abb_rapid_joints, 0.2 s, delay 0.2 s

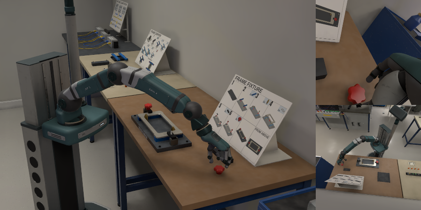R joints -2 53 59 31 5, 809 41 50, 0 5 -100, 100 -4 0, 32, tips 15 14 124, 15 80 125, 6 44 74. Torso joints 549. Base. Camera 1260 -1150 807, -49 79 -38, 85 52 0
MoveAbsJ [-1.8,52.8,59.5,30.6,5.1], vmax, fine, tool0;
g_MoveTo 32.5;
Set_thumb [14.9,14.2,124.4];
Set_index [15.1,79.5,125.4];
Set_middle [6.3,43.9,73.8];
Set_torso [548.8];
Set_base [0.0,0.0,0.0];

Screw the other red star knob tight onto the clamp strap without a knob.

MoveAbsJ [-1.8,54.5,60.1,28.3,5.1], vmax, fine, tool0;
Set_thumb [14.8,14.4,124.3];
Set_index [15.3,80.3,125.3];
Set_middle [6.3,43.8,73.5];
